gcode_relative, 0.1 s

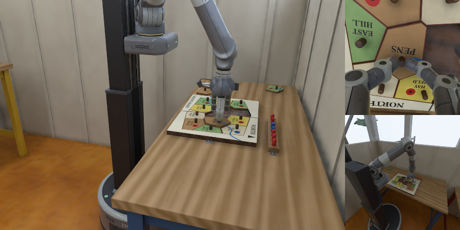R 462 -252 53, -2 4 -100, -11 99 4, 7, tips 0 -17 175, 30 94 176, 0 13 178, -30 95 176. Base. Camera 586 -1352 517, -27 88 -39, 96 29 1

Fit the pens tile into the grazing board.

G91 G1 X0.0 Y0.1 Z-1.0 A0.0 B0.0 C0.0 S0.0
